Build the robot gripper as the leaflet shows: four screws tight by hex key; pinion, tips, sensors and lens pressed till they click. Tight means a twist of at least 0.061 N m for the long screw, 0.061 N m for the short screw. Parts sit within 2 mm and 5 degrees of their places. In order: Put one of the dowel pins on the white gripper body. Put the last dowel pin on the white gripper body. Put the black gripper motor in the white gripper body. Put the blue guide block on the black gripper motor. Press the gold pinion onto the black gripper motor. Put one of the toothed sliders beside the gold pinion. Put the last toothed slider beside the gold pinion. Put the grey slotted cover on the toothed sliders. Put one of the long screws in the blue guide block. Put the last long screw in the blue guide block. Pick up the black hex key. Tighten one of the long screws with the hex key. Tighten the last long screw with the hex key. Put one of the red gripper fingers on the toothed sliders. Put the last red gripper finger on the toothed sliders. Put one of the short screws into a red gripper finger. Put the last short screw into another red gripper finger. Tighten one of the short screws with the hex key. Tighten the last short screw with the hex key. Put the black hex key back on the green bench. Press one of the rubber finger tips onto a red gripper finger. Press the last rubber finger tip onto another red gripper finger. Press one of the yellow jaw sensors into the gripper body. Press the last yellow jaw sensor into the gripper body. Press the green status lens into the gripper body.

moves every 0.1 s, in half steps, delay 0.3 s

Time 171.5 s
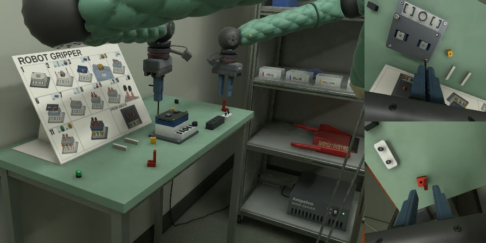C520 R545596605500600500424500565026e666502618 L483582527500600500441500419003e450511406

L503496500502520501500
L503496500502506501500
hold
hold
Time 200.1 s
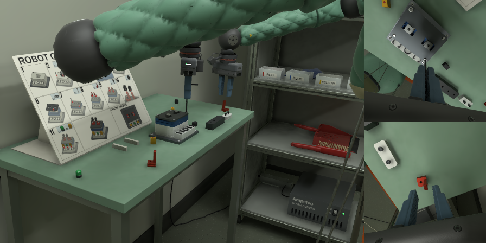C520 R545596605500600500424500565026e666503618 L506582537500600500527500596004e456529422

L501498498498612499500
L501498498499612502500
L501498498499610502500e494476515
L501498498500610500500
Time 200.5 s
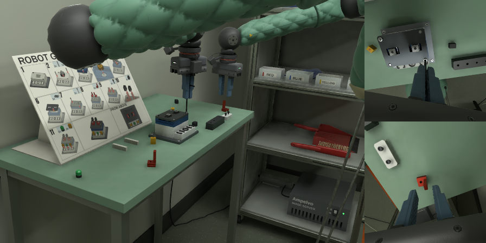C520 R545596605500600500424500565026e666503618 L506582537500600500594500533003e454523422

L501498498500612500500
L501498498499612502500
L501498498499612502500e496476519
L500498500499614502500
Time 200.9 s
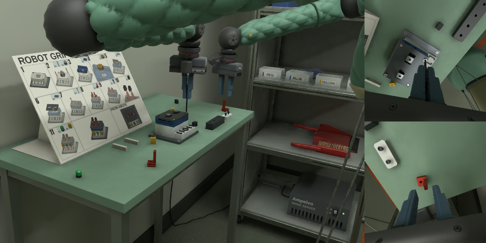C520 R545596605500600500424500565026e666503618 L506582537500600501592500461003e452518423

L500498500500610500500
L502498501500614500500
L503498500500614503500e497480518
L503498500500610503500
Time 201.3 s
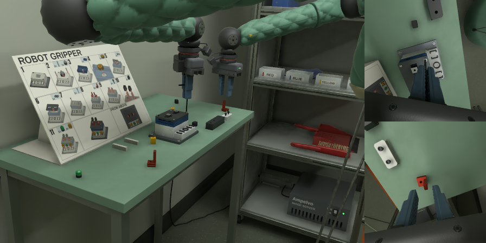C520 R545596605500600500424500565026e666503618 L505582537501600500533500405003e451513424

L502498501500612500500
L502498501500614500500
L503498500500614500500e498482516
L503498500502610501500
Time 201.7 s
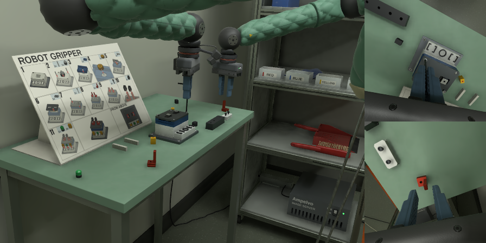C520 R545596605500600500424500565026e666503618 L505582538500600500440500420003e450508426

L503498500502614501500
L503498500500610500500
L503498500500576500500e501488518
L503498500500536500500
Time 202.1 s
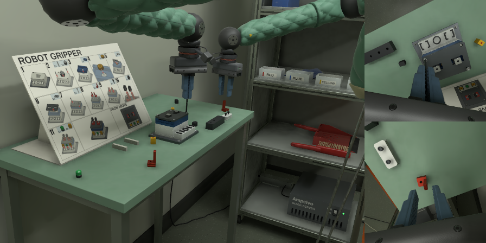C520 R545596605500600500424500565026e666503618 L506582538500600500402500481003e449504427

hold
hold
L503492500502484501500
L503486500502464501500
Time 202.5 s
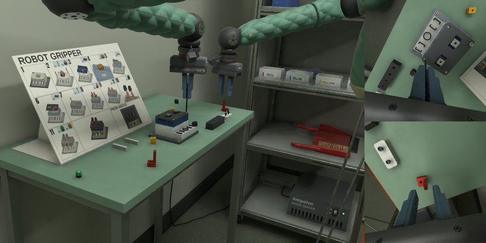C520 R545596605500600500424500565026e666502618 L506582538500600500401500517003e449502428

L503484500500434500500
L501488498500406500500
L501492498500394500500e504516505
L502496497500394500500
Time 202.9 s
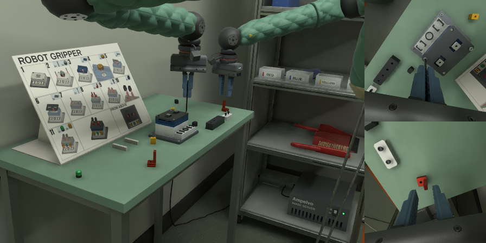C520 R545596605500600500424500565026e666502618 L506580538500600500402500480003e449503427

L501496498499392502500
L501496498499394502500
L503496500500394500500e505520506
L504496498500392500500
